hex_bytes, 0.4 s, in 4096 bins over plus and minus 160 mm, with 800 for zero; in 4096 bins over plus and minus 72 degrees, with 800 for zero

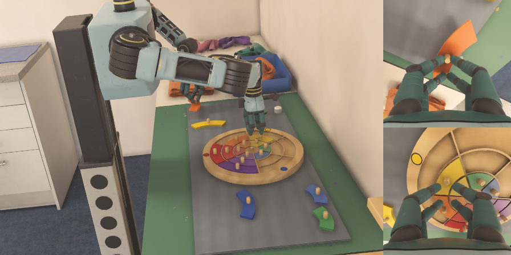R 148 732 1396, 0 100 0, 12 0 -99, 20, tips 19 -18 131, 19 18 132, -19 15 131, -19 -16 131. L -70 738 1742, 0 100 0, -85 0 -53, 8, tips 19 12 131, 19 -12 131, -19 -8 129, -19 7 129. Base. Camera 812, -5 45 89, 99 10 0

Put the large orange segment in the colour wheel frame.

7FF8007F6800800800D2880080080080080080080080580D8007FA80D800800800800800800FFF80080A80D8008008008007F47FB8007FF7F2800800800
